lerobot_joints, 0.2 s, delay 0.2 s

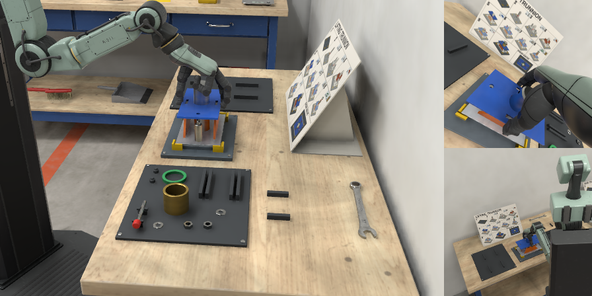R joints -22 2 115 2 -80 -3, 530 215 963, 1 0 -100, 90 44 1, 102, tips 19 -3 149, 30 118 150, 8 118 150, -14 52 67. Torso joints 761. Base. Camera 1238 -874 1512, -45 76 -47, 86 51 1
{"j1.pos": -22.4, "j2.pos": 2.2, "j3.pos": 114.9, "j4.pos": 2.2, "j5.pos": -79.8, "j6.pos": -3.3, "grip.pos": 89, "thumb_x.pos": 18.6, "thumb_y.pos": -3.5, "thumb_z.pos": 148.9, "index_x.pos": 30.4, "index_y.pos": 117.9, "index_z.pos": 150.3, "middle_x.pos": 8.3, "middle_y.pos": 118.2, "middle_z.pos": 149.9, "ring_x.pos": -13.6, "ring_y.pos": 52.2, "ring_z.pos": 66.9, "t1.pos": 761.2, "forward.pos": 0.0, "left.pos": 0.0, "turn_left.pos": 0.0}

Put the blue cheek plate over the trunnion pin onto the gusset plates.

{"j1.pos": -22.3, "j2.pos": 2.0, "j3.pos": 114.7, "j4.pos": 2.3, "j5.pos": -79.3, "j6.pos": -3.4, "grip.pos": 76, "thumb_x.pos": 19.4, "thumb_y.pos": 20.4, "thumb_z.pos": 150.2, "index_x.pos": 29.8, "index_y.pos": 106.8, "index_z.pos": 152.0, "middle_x.pos": 8.2, "middle_y.pos": 105.7, "middle_z.pos": 149.9, "ring_x.pos": -13.6, "ring_y.pos": 52.3, "ring_z.pos": 66.8, "t1.pos": 761.4, "forward.pos": 0.0, "left.pos": 0.0, "turn_left.pos": 0.0}
